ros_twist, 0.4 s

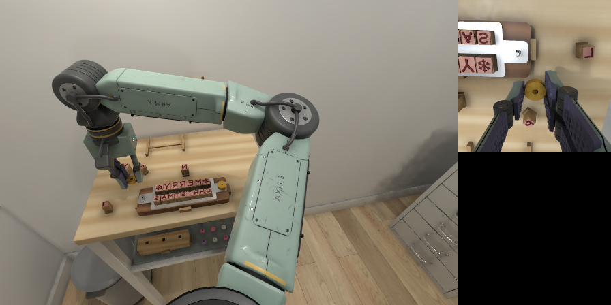R 619 165 70, 1 0 -100, -2 100 0, 24. Base. Camera 237 -16 474, 72 -14 -68, -19 -98 0

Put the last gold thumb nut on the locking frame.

twist: {linear: {x: -0.076, y: -0.045, z: -0.009}, angular: {x: 0.00, y: 0.00, z: 0.00}}
gripper: {position: 0.021}
cmd_vel: {linear: {x: 0.000, y: 0.000}, angular: {z: 0.000}}
